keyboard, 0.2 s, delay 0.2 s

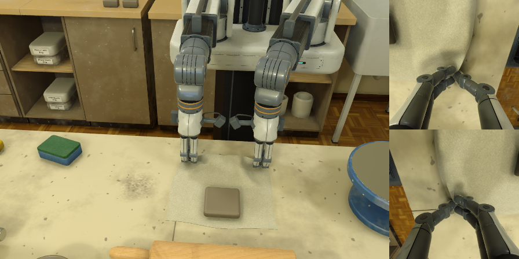R -8 588 687, 0 100 0, -10 0 -99, 0, tips 0 -6 147, 12 8 147, -12 7 147. L 168 587 666, 0 100 -1, 10 1 100, 0, tips 0 8 147, 12 -5 148, -12 -5 147. Camera 606, 0 59 81, 100 0 0

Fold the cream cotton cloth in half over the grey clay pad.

R> thumb 0 22 -13 index 0 -13 -9 middle 0 -18 -9 L> thumb 0 -15 -10 index 0 11 -7 middle 0 11 -6
